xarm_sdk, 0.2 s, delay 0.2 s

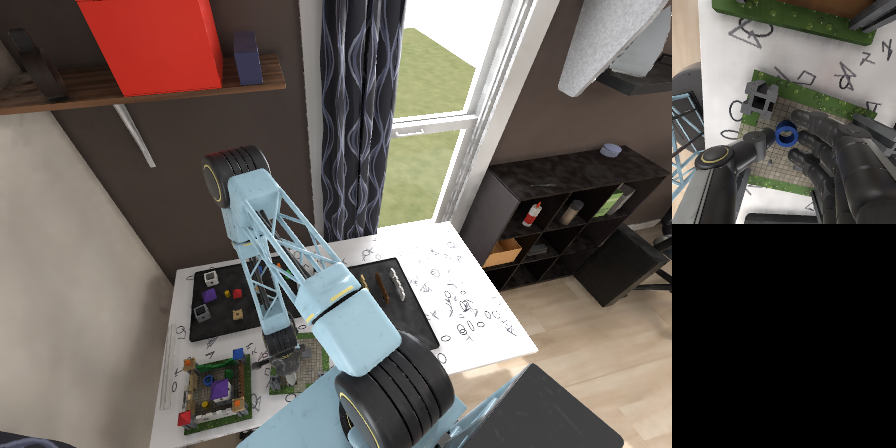R 398 51 57, 5 -1 -100, 95 -31 5, 27, tips 0 -23 176, 30 17 178, 0 28 178, -30 17 178. Base. Camera 4 154 1161, 55 -43 -72, -62 -79 0
arm.set_servo_cartesian([398.3, 50.9, 56.8, 177.4, -0.4, 72.0])
arm.set_gripper_position(153)
arm.move_thumb(0.0, -23.0, 175.8)
arm.move_index(30.3, 17.0, 177.7)
arm.move_middle(0.0, 27.7, 178.3)
arm.move_ring(-30.3, 17.1, 177.7)
base.move(0.0, 0.0, 0.0)

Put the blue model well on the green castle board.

arm.set_servo_cartesian([398.8, 51.0, 48.0, 177.3, -0.4, 72.0])
arm.set_gripper_position(70)
arm.move_thumb(0.0, -21.0, 175.8)
arm.move_index(30.3, 17.0, 177.9)
arm.move_middle(0.0, 22.0, 176.6)
arm.move_ring(-30.3, 18.0, 177.7)
base.move(0.1, 0.0, 0.0)
